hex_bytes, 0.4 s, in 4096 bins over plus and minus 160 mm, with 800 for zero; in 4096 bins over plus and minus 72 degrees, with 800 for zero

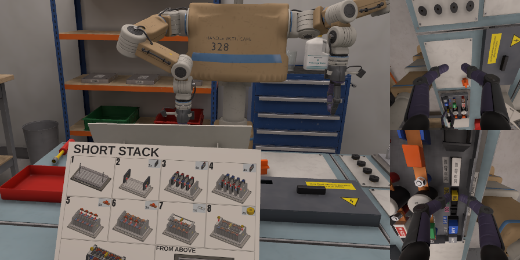R -40 495 1300, 0 100 5, 9 -5 99, 12, tips 0 -14 145, 0 14 147. L 460 311 1153, 0 100 0, -13 0 -99, 24, tips 0 20 146, 0 -20 146. Base. Camera 537, 0 32 95, 100 -1 0

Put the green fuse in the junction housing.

81880280D800800800E088007EE80C800800800804800801800800800CEA800800800800800800800800800
